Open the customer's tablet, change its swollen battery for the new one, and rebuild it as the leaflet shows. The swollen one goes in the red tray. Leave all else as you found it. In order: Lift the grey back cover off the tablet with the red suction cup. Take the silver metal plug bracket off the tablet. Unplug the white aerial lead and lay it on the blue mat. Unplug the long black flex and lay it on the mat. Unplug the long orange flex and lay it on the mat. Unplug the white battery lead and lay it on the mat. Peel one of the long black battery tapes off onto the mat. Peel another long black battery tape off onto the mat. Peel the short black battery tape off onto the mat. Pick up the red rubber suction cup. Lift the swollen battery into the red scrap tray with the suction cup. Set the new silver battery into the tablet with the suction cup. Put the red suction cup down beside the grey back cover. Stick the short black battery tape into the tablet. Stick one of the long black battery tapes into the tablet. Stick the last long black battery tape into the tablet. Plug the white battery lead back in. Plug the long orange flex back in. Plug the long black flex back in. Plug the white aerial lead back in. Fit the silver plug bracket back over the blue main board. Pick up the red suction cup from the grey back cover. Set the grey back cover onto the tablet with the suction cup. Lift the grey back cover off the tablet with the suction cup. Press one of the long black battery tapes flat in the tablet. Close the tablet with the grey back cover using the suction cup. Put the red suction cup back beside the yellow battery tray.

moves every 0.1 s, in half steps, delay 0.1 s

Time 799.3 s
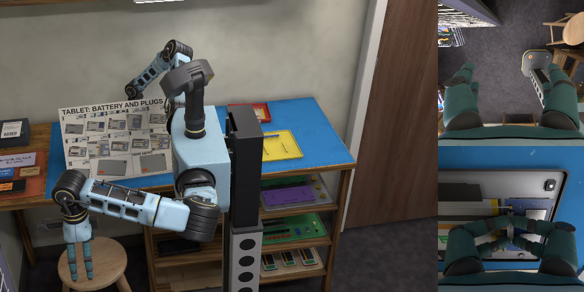C536 R412842751498600499597502524004t519490608i519510608m481511609r481491608e464735725 L421758488499600502484498599112t519566631i519434631m481434631r481566631e492724487

Rt500497502i500501500r500495502
Rt500497502r500495502
hold
hold
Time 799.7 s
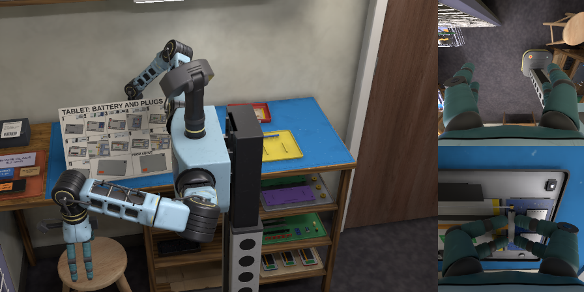C536 R411842751498600499597502524008t519487609i519512609m481511609r481487609e464735725 L421758487499600502484498599112t519566631i519434631m481434631r481566631e492724487

Rt500499502
Rr500498502
hold
Rr500499502
Rt500499501
Rr500500501
hold
R502500501
hold
R503498500r500501501
Rt500500501
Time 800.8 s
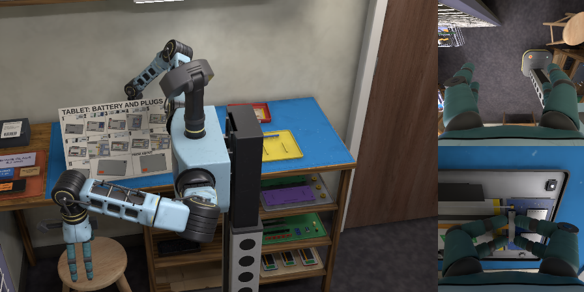C536 R411842751498600499597502524008t519488610i519512609m481511609r481487610e464735724 L421758488499600502484498599112t519566631i519434631m481434631r481566631e492724487

R503496500r500501501
R504494501
R504492501
R503488500t500501499r500500499
R501488498
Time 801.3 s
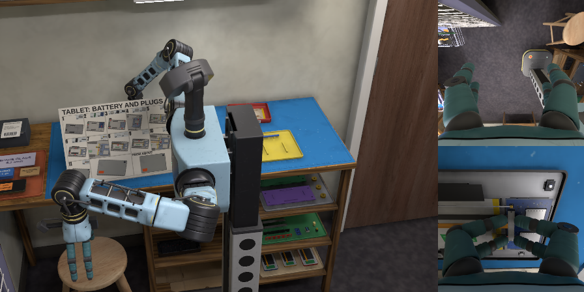C536 R412841751498600499597502524008t519488610i519512609m481511609r481488610e464734724 L421758488499600502484498599112t519566631i519434631m481434631r481566631e492724487

R501486498
R501488498
R503490500
hold
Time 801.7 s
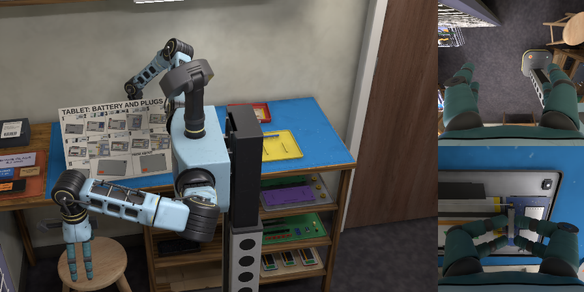C536 R411839751498600499597502524007t519489609i519512609m481511609r481488609e465733724 L421758488500600502484498599112t519566631i519434631m481434631r481566631e492724487

hold
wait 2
R500492500e500494500 L503492500e500492500
R503480500e500482500 L503480500e500482500
R503464500e500466500 L503464500e500466500
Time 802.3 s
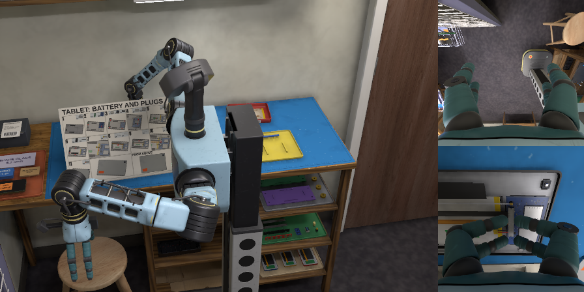C536 R411838751498600499597502524007t519489609i519512609m481511609r481488609e465732724 L421757488500600502484498599112t519566631i519434631m481434631r481566631e492723487

R503448500e501452498 L503450500e499452502
R501436498e502442497 L504438498e498442503
R501436498e501442498 L504438498e498442503
R501440498e501444498 L503442500e499444502
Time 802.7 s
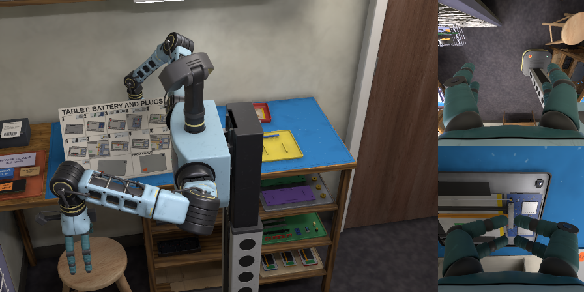C536 R411830751498600499597502524007t519489609i519512609m481511609r481488609e465723723 L421749488500600502484498599112t519566631i519434631m481434631r481566631e492715487

R503444500e500448500 L501444498e499446502
R503448500e499450502 L501448498e500448500
R503448500e499448502 L503448500e500448500
R503448500e499448502 L503448500e501448498
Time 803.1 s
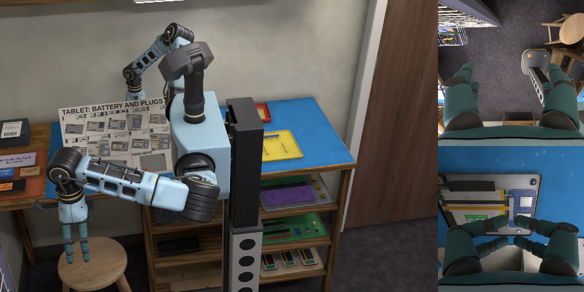C536 R411821751498600499597502524007t519489609i519512609m481511609r481488609e466715723 L421740488499600502484498599112t519566631i519434631m481434631r481566631e492706487

R503444500e500446500 L503444500e500444500
R501444498e500446500 L503444500e500444500
R501444498e500446500 L503446500e500444500
R501444498e500446500 L503446500e500446500
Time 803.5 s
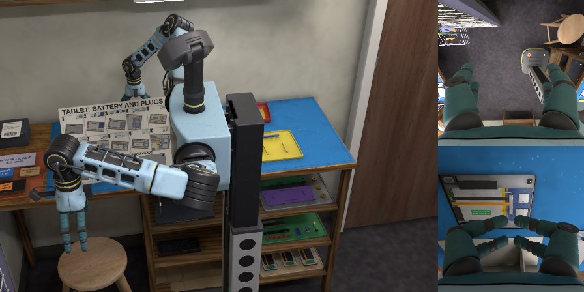C536 R411810751498600499597502524007t519489609i519512609m481511609r481488609e466706723 L421730488499600502484498599112t519566631i519434631m481434631r481566631e492697487

R503446500e500446500 L504446498e500446500
R503448500e499448502 L504450498e501448498
R503458500e495454504 L504458498e501452496
R503472500 L503474500
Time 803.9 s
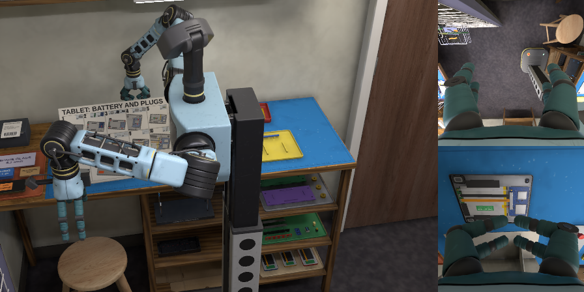C536 R411803751498600499597502524007t519489609i519512609m481511609r481488609e465697723 L421722488500600502484498599112t519566631i519434631m481434631r481566631e492689487

hold
hold
hold
Rt500499501i500500501
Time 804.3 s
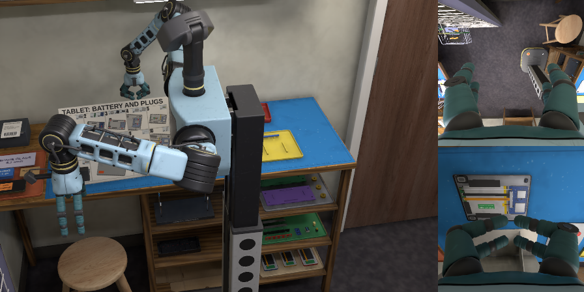C536 R411801751498600499597502524007t519489609i519512609m481511609r481488609e465695724 L421720488500600502484498599112t519566631i519434631m481434631r481566631e492687487

Rt500493509i500507509m500507509r500493509
Rt500476519i500524520m500524520r500476520
Rt500458521i500543522m500543522r500457522
Rt500457512i500546513m500546513r500454513
Rm500533504
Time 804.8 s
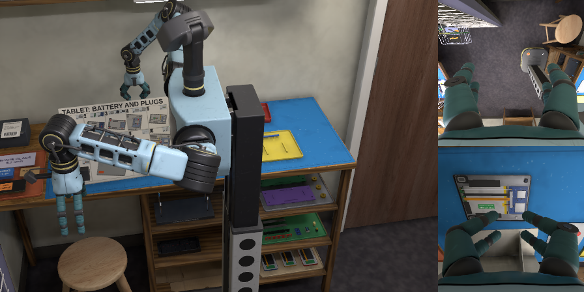C536 R412801751498600499597502524068t519456632i519541631m481540631r481459631e465695724 L421720488499600502484498599112t519566631i519434631m481434631r481566631e492687487

Rt500485499i500518499m500518499r500482499
Rt500494499
hold
R506500499t500506500i500493500m500493500r500507500
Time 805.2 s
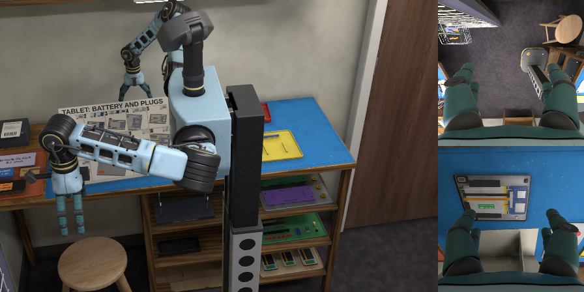C536 R412801751498600499597502524112t519435631i519566631m481565631r481434631e465695724 L421720488499600502484498599112t519566631i519434631m481434631r481566631e492687487

R524506498t500511500i500488500m500488500r500512500
R547514498500498500500t500511500i500489500
R568520497t500510499i500490499m500490499r500510499
R584524496t500510499i500490499m500490499r500510499
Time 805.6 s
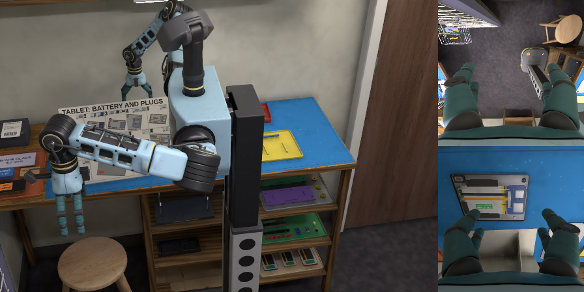C536 R416802751498600499597502524093t519446632i519555632m481555632r481445632e467694723 L421720488500600502484498599112t519566631i519434631m481434631r481566631e492687487

R592528495t500511500i500489500m500489500r500511500
R598530494t500512500i500488500m500488500r500511500
R599530493t500512500i500488500m500488500r500512500
R598530487t500505500i500489500m500489500r500511500
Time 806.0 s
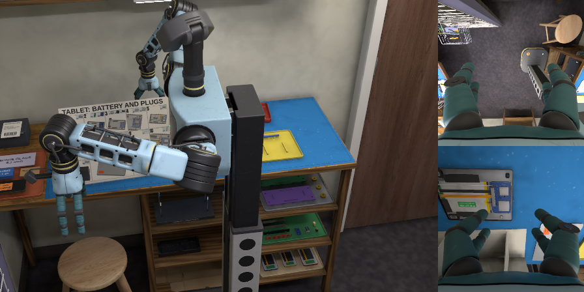C536 R430807750498600499597502525066t519460631i519542631m481542631r481457631e472692722 L421720488499600502484498599112t519566631i519434631m481434631r481566631e492687487

R597526482501498498500t500505500i500495500m500495500r500505500
R596524473i500496500m500496500r500505500
R594522466t500504499i500496499m500496499r500504499
R592520460t500507499i500490499m500490499r500510499
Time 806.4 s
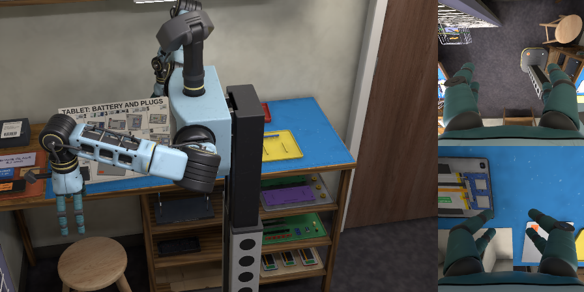C536 R446812747498600500597502526052t519466631i519535631m481534631r481465631e476690721 L421720488500600502484498599112t519566631i519434631m481434631r481566631e492687487

R590518455t500503500i500496500m500496500r500504500
R591518454t500499500i500502500m500502500r500499500
R591518454t500497501
R591518454
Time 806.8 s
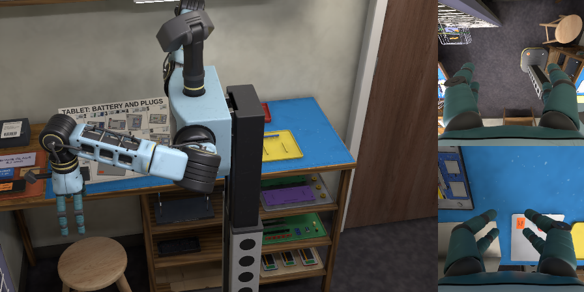C536 R461815740498600500597502526046t519469631i519531631m481530631r481469631e479688720 L421720488499600502484498599112t519566631i519434631m481434631r481566631e492687487

R588518454
R583522455
R572528459
R558534467498500499500
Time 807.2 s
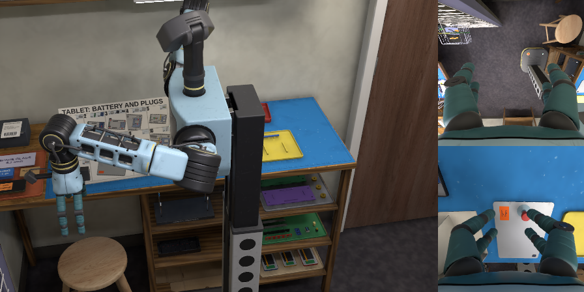C536 R475818732498600500597502526049t519467631i519533631m481533631r481468631e483690720 L421720488499600502484498599112t519566631i519434631m481434631r481566631e492687487

R542540475
R529538482
R516528489
hold
